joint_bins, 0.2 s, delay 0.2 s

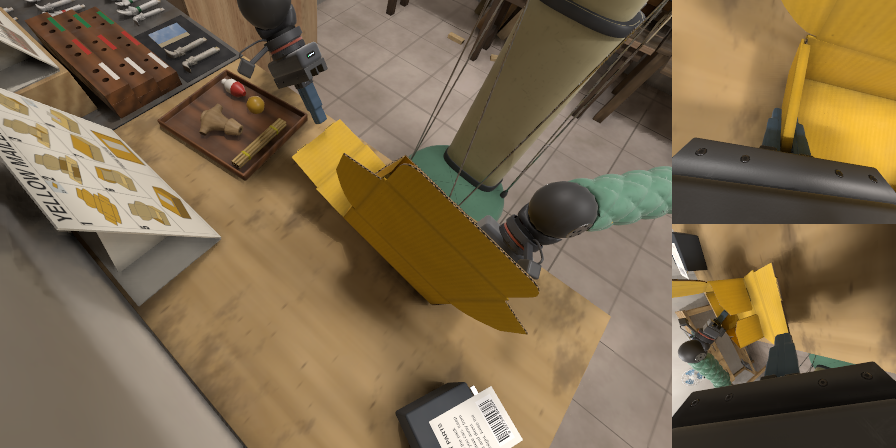R joints 42 46 -61 102 87 -63 34, 704 -123 152, -5 62 -78, 10 -78 -62, 0. L joints -1 30 -18 110 21 -64 38, 681 269 30, 56 -15 -82, 13 -96 26, 9. Torso joints 889. Base. Camera 1007 244 612, -33 -32 -89, -76 65 5

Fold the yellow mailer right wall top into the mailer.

118 123 135 119 146 132 109 0 127 129 130 127 137 134 126 0 128 128 128 128
